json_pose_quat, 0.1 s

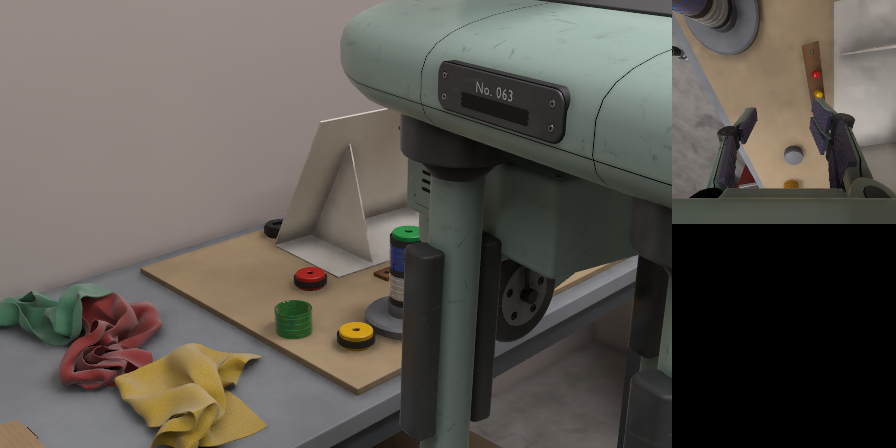R 663 -270 153, 0 1 -100, 100 -3 0, 69. Base. Camera -424 534 613, 82 -45 -35, -49 -87 -2
{"arm": {"position": [0.663, -0.270, 0.153], "rotation": [0.004, -0.719, -0.695, -0.001], "gripper": 0.069}, "base": [0.000, 0.000, 0.000]}

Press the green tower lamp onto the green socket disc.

{"arm": {"position": [0.695, -0.304, 0.129], "rotation": [-0.002, -0.718, -0.696, -0.001]}}
